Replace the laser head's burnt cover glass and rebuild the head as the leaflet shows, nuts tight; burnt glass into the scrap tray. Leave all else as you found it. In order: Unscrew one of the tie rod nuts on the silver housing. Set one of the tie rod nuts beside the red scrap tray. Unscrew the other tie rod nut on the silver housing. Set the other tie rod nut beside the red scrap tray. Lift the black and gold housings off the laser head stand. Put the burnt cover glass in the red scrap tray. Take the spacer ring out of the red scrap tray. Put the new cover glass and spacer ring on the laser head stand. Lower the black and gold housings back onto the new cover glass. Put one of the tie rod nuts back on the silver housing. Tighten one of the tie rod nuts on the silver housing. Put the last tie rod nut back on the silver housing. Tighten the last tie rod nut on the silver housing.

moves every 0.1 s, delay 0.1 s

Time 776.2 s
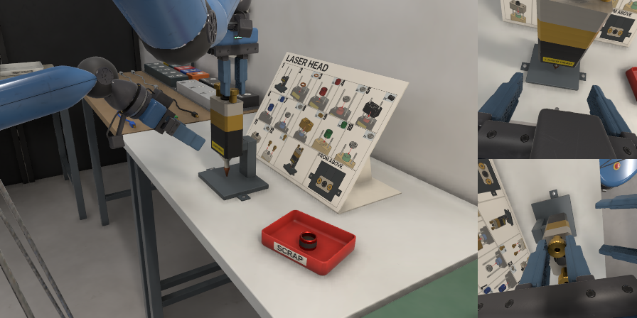C524 R497556462501600500407501464025e482513385 L475579458566564538550500413094e378541380

R500500499500558500500
R500500499500558500500
R500500499500558500500
R500500499500558500500
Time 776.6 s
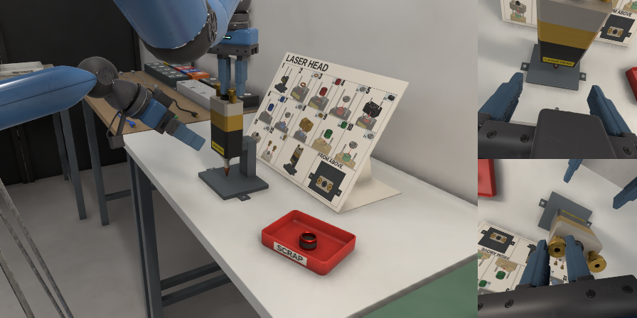C524 R497556462501600500414501550025e482513385 L475579458566564538550500413094e378541380

R500500499500558500500
R500500499500558500500
R500500500500559500500
R500500500500559500500
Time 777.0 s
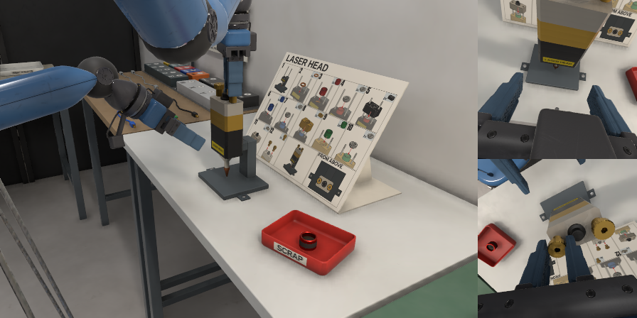C524 R498556462500600499485501599025e482513385 L475579458566564538550500413094e378541380

R500500500500558500500
R500500499500558500500
R500500499500558500500
R500500500500558500500
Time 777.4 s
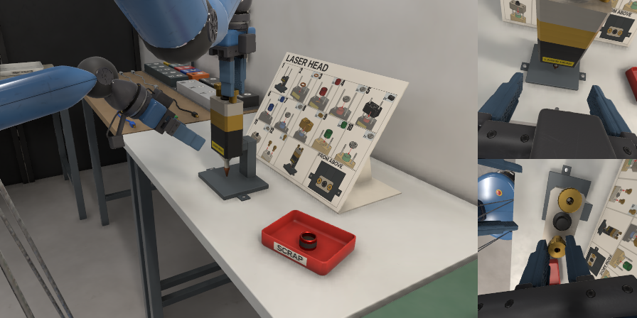C524 R498556462500600499568501573025e482513385 L475579458566564538550500413094e378541380

R500500500500556500500
R500500500500538500500
R500500500500515500500
hold
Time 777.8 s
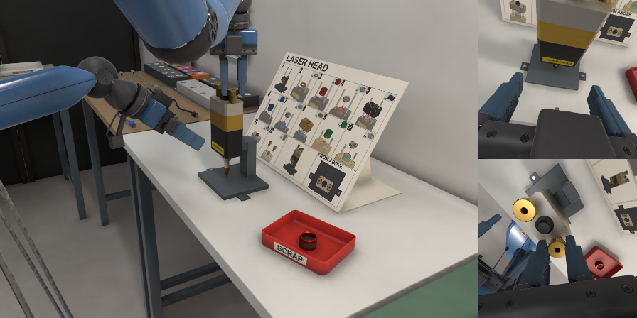C524 R497556462499600500600501505025e482513385 L475579458566564538550500413094e378541380

hold
R500500500500500500514
R500500500500500500509
hold
hold
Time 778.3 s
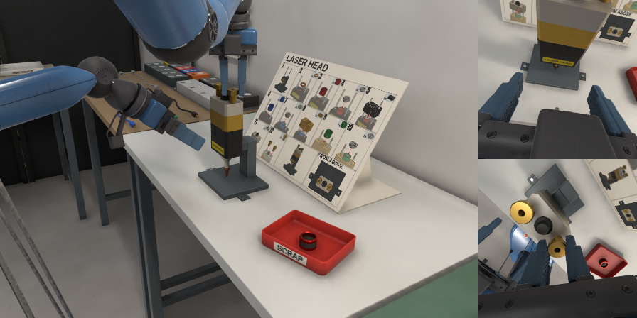C524 R497556462499600500600501502031e482513385 L475579458566564538550500413094e378541380

R500500500500491500500
R500500500500468500500
R500499500500449500500
R500499499500443500500
